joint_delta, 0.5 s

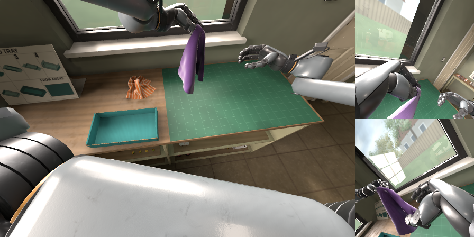R joints 83 81 -111 92 31 53 132, 595 -179 1120, -30 93 -23, 95 32 5, 44, tips 17 16 124, 26 76 125, 6 77 124, -15 77 121. L joints 134 69 -127 115 165 6 30, 613 24 1209, 9 -88 -47, -100 -6 -8, 0, tips 15 -38 124, 24 -50 125, 6 -50 124, -13 -47 121. Torso joints 676. Base. Head 10 60. Camera 116 11 1414, 49 9 -87, 17 -98 0

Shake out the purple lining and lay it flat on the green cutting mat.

R387497529530603518396501t500500500i500500500m500500500r500499500 L500500500500500499500500t503483494i499510496m500503498r500500500 B500500500 E499500
